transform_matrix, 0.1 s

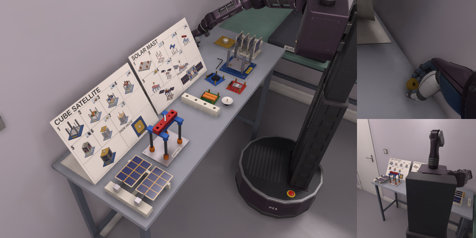R 654 -206 12, -1 0 -100, 100 8 -1, 28, tips 13 13 105, 20 57 106, 6 50 105, -8 34 55, -18 32 50. Base. Camera 226 1391 1099, 21 -67 -71, -95 -31 0
matrix: -0.078 0.997 -0.007 0.654 0.997 0.078 0.003 -0.206 0.003 -0.007 -1.000 0.012; gripper: 0.028; thumb: 0.013 0.013 0.105; index: 0.020 0.057 0.106; middle: 0.006 0.050 0.105; ring: -0.008 0.034 0.055; little: -0.018 0.032 0.050
base: 0.000 0.000 0.000

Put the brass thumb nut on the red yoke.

matrix: -0.066 0.998 -0.023 0.654 0.998 0.067 0.005 -0.208 0.006 -0.023 -1.000 0.009; gripper: 0.026; thumb: 0.012 0.014 0.105; index: 0.020 0.051 0.106; middle: 0.005 0.054 0.105; ring: -0.008 0.034 0.056; little: -0.017 0.032 0.049
